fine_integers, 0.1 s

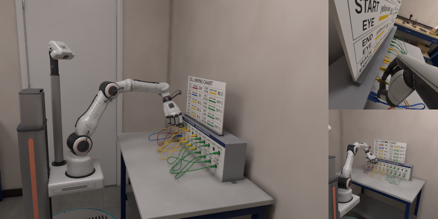R 720 47 128, 30 5 -95, -11 -99 -9, 0, tips 26 53 154, 27 78 157, 9 64 89, -14 61 79, -31 59 72. Base. Camera 16 -1390 573, 37 91 -20, 93 -37 4
72020,4712,12849,-30290,1944,-4669,0,2570,5262,15441,2658,7806,15663,898,6364,8903,-1420,6140,7885,-3142,5939,7175,0,0,0

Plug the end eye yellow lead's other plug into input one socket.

72549,4726,12868,-30283,2333,-4866,0,2970,7362,14242,3058,5906,14463,896,6360,8916,-1463,6203,7853,-3130,5913,7192,14,-1,0
